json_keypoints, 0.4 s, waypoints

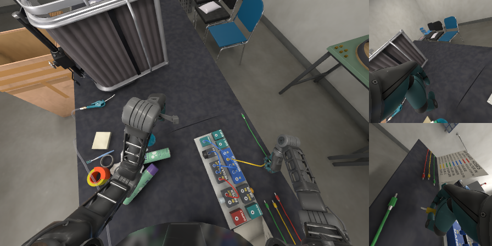R 251 -508 69, 0 24 -97, -100 -1 0, 1, tips 16 35 106, 19 57 107, 6 45 63, -10 43 56. L 450 91 419, 0 0 -100, -100 0 0, 11, tips 18 -28 106, 18 -65 107, 6 -43 75, -10 -41 66. Base. Head 0 69. Camera 216 0 895, 36 0 -93, 0 -100 0
{"right": {"points": [251.6, -536.6, 185.8, 262.1, -507.9, 69.3, 240.8, -508.1, 69.2], "thumb": [16.5, 34.6, 105.5], "index": [18.5, 57.1, 107.3], "middle": [6.5, 44.7, 62.8], "ring": [-10.4, 43.0, 55.8]}, "left": {"points": [450.4, 90.6, 539.0, 435.0, 90.7, 419.0, 465.8, 90.7, 419.0], "thumb": [17.5, -28.4, 106.3], "index": [17.6, -65.4, 107.4], "middle": [6.2, -43.1, 74.6], "ring": [-10.1, -40.8, 65.8]}, "base": [0.0, 0.0, 0.000], "head": [0.000, 1.200]}

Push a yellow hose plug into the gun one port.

{"right": {"points": [333.8, -488.7, 205.3, 324.9, -444.3, 93.7, 306.6, -452.3, 93.8], "thumb": [19.3, 50.4, 96.8], "index": [22.2, 40.5, 97.2], "middle": [6.5, 44.8, 62.8], "ring": [-10.7, 42.2, 56.4]}, "left": {"points": [450.5, 90.8, 539.1, 434.7, 90.8, 419.1, 466.1, 90.8, 419.1], "thumb": [17.2, -27.8, 106.4], "index": [17.6, -65.4, 107.3], "middle": [6.2, -43.2, 74.7], "ring": [-10.1, -40.8, 65.9]}, "base": [0.0, 0.1, 0.000]}
